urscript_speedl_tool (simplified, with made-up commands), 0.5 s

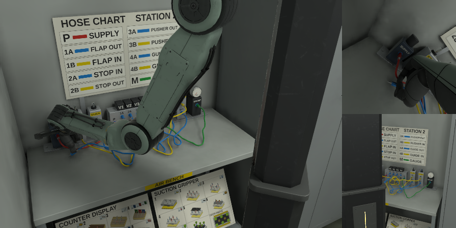R -403 704 1032, 14 99 8, -31 -3 95, 0, tips 22 48 128, 26 60 130, 8 54 76, -13 51 68. Base. Camera 733, 0 46 89, 100 0 0

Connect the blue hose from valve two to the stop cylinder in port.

speedl(in_tool([0.000, 0.000, 0.000, 0.00, 0.00, 0.00]), a=5)
rq_move(238)
set_thumb([-0.006, -0.056, 0.026])
set_index([-0.013, 0.068, 0.026])
set_middle([0.000, -0.001, 0.016])
set_ring([0.000, -0.004, 0.018])
set_base([0.000, 0.000, 0.000])
